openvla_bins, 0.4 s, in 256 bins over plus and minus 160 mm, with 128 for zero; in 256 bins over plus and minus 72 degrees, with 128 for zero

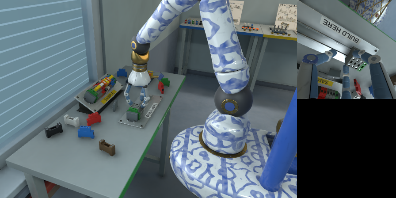R -43 12 967, -5 87 49, -35 44 -83, 46, tips 0 -37 146, 24 13 148, -26 14 149. Base. Camera 551, 4 -87 -49

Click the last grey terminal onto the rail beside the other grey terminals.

128 128 128 128 128 128 91 128 126 128 133 129 129 122 130 130 128 128 128
